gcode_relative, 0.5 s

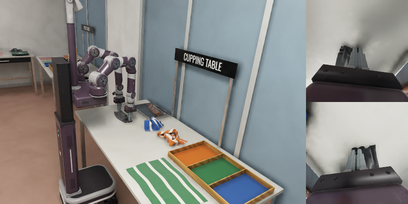R 362 -100 25, 0 0 -100, -100 0 0, 6. L 361 126 25, 0 0 -100, 100 0 0, 3. Base. Camera -453 -1709 885, 51 78 -36, 85 -52 6

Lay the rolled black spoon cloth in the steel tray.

T1 G91 G1 X0.0 Y0.0 Z0.0 A0.0 B0.0 C0.0 S6.9
T2 G91 G1 X0.0 Y0.0 Z0.0 A0.0 B0.0 C0.0 S0.0
M100 (base) 1.5 3.4 0.0
